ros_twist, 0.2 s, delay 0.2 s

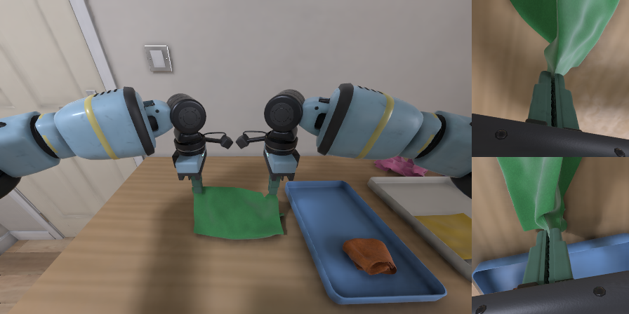R 554 -98 900, 0 0 -100, 100 2 0, 2. L 569 104 890, 0 0 -100, -100 -1 0, 2. Base. Head 0 32. Camera 244 0 1193, 85 0 -53, 0 -100 0

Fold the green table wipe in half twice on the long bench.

right_twist: {linear: {x: -0.063, y: 0.008, z: 0.088}, angular: {x: 0.00, y: 0.04, z: 0.00}}
right_gripper: {position: 0.000}
left_twist: {linear: {x: -0.073, y: 0.019, z: 0.099}, angular: {x: -0.01, y: 0.07, z: 0.00}}
left_gripper: {position: 0.001}
cmd_vel: {linear: {x: 0.000, y: 0.000}, angular: {z: 0.00}}
head: {pan: 0.00, tilt: 0.00}
